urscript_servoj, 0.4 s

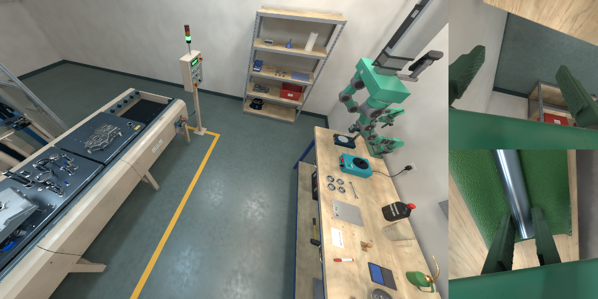R joints -18 25 7 48 162 92 78, 522 -29 12, 0 16 -99, 100 1 0, 24. L joints -3 -9 51 62 119 133 45, 482 258 186, -1 20 -98, -100 -8 0, 104. Torso joints 538. Base. Camera -797 -1562 1299, -18 60 -78, 94 33 3
servoj([-0.3120, 0.4317, 0.1269, 0.8299, 2.8190, 1.6043, 1.3688]) # right
rq_move(196) # right
servoj([-0.0518, -0.1527, 0.8882, 1.0873, 2.0782, 2.3279, 0.7870]) # left
rq_move(1) # left
set_torso([0.538])
set_base([0.000, 0.000, 0.0000])

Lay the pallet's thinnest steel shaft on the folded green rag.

rq_move(149) # right
